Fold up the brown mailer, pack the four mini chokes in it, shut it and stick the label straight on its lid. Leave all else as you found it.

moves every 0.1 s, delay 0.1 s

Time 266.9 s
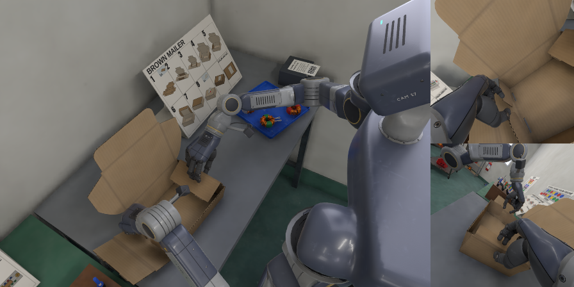C549 R476711401480595476441469425024t516526625i524567625m506563624r490540566l479539560e572681458 L439709355497600502579504439019t515477623i516429624m506457566r491460559l479460554e500705289

Rt501516496m499490497 L503505499497500497500r499499504
Lr500499501
Rm499491498 L501500499
Rt501515496m500492498
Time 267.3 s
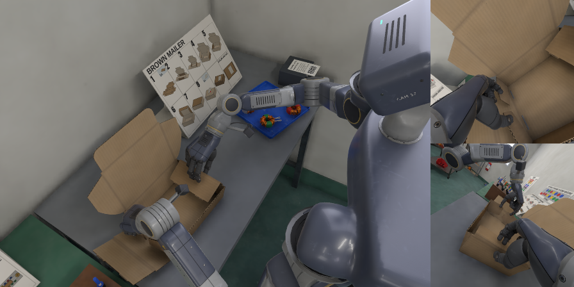C549 R476711401480595476441469426023t516527624i524567625m506564624r490540566l479539560e572681458 L440710355500600499580500439037t515489625i515418626m506457575r490460566l479461560e499704289

Rt500515496
Rt500514497m500492498
Rt500513496m500493498 L500497499t500509500i500491500
R501502499m500494498 L501492499t500511500i500489500
Rt500512496 L501488500
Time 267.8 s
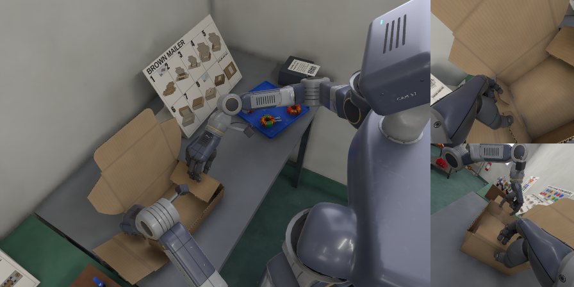C549 R476711401480595476441469426022t516529624i524567625m506565625r490540566l479539560e572681458 L440710355500600499580500439043t514493625i515413626m506457575r490460566l479461560e498704289

Rt499511497m500494498 L501487500
Rt499509497m500494498 L499490499
Rt499509498 L497496498500501500500
Rt499508498m500495498 L497501497
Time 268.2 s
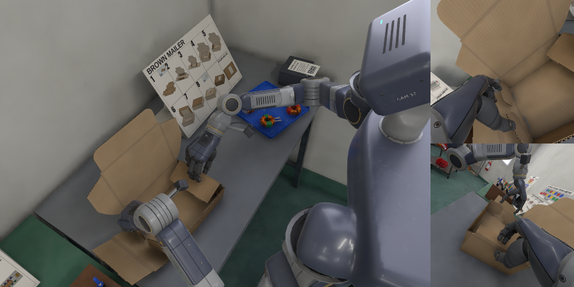C549 R476711401480595476441469426022t516530624i524567625m507565625r490540566l479539560e572681458 L440705355500600499579500439054t514500625i515407626m506457575r490460566l479461560e495702289

Rt499507498m499495499
Rm499496499 L500500499
Rt498506499
hold
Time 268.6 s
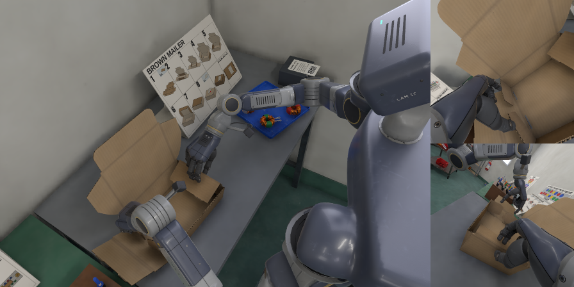C549 R476711401480595476441469426022t515529624i524567625m506566625r490540566l479539560e572681458 L439705354500600499579500439054t514500625i515407626m506457575r490460566l479461560e495702289

Rt499505499
Rt499505499m500497500
R501503500t499504499 L500500499
R501506500t499503499m501498500 L498502497
R501507500 L497505497
Rt499502499 L498508499
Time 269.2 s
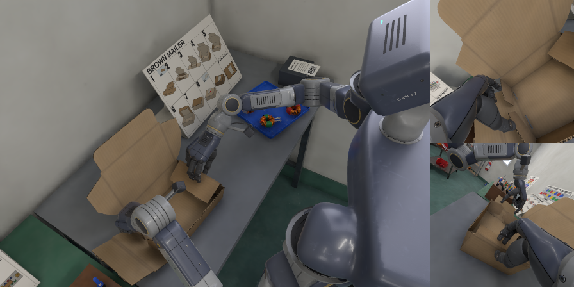C549 R476712401480595476441469426022t515529624i524567625m506566624r490540566l479539560e572682458 L438706354500600499579500439054t514500625i515407626m506457575r490460566l479461560e496702288

Rt499501500m500498501 L500510500
Rm500499501 L501510500
Rt499501500 L501509500
Rt499500500m500499501 Lt501495501i500506501m500500498r500500499l500500499
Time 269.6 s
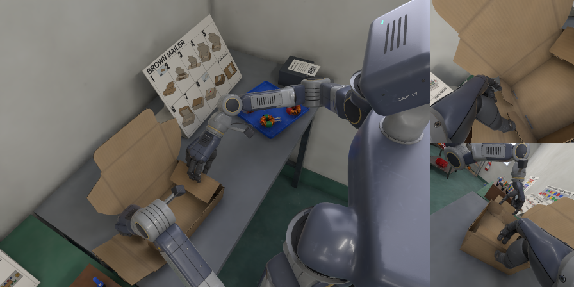C549 R476712401479595476441468426023t514529624i524567625m506566625r490540566l479539560e572682458 L438708354499600500579501439054t514500625i514407626m506457575r490460566l479461560e498703288

Rt500499500 Lt502489501i501512501m500500497r500500497l501500497
Rm500499501 Lt502486501i502515501m500500497
Rt501499500 Li502514501m500500497r500500497
Lm500500497r500500497l501500497
